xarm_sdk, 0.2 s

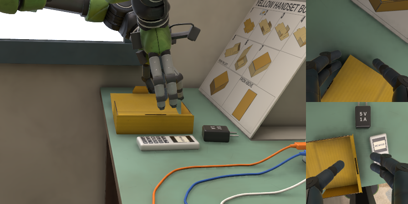R 453 -28 78, 19 -7 -98, -8 -100 5, 49, tips 0 -33 145, 12 33 147, -12 33 147. L 511 215 28, 42 9 -91, 46 -88 12, 60, tips 0 39 146, 12 -38 147, -12 -38 146. Base. Camera 281 -893 293, 16 95 -25, 99 -16 4
right.set_servo_cartesian([452.9, -28.0, 77.5, 177.0, -11.4, -4.1])
right.set_gripper_position(331)
right.move_thumb(0.0, -33.2, 145.3)
right.move_index(11.5, 33.0, 146.6)
right.move_middle(-11.5, 32.9, 146.6)
left.set_servo_cartesian([510.8, 215.2, 28.0, 172.2, -24.0, 30.5])
left.set_gripper_position(405)
left.move_thumb(0.0, 39.1, 145.8)
left.move_index(11.5, -38.1, 146.8)
left.move_middle(-11.5, -38.0, 146.4)
base.move(0.0, 0.0, 0.0)

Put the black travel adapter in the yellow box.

right.set_servo_cartesian([490.4, -39.7, 95.7, 174.5, -23.8, -6.8])
right.set_gripper_position(395)
right.move_thumb(0.0, -38.3, 145.3)
right.move_index(11.5, 37.7, 146.4)
right.move_middle(-11.5, 37.6, 146.4)
left.set_servo_cartesian([511.4, 215.3, 27.6, 172.3, -24.0, 30.5])
left.set_gripper_position(404)
left.move_thumb(0.0, 38.8, 145.8)
left.move_index(11.5, -38.4, 146.8)
left.move_middle(-11.5, -37.8, 147.2)
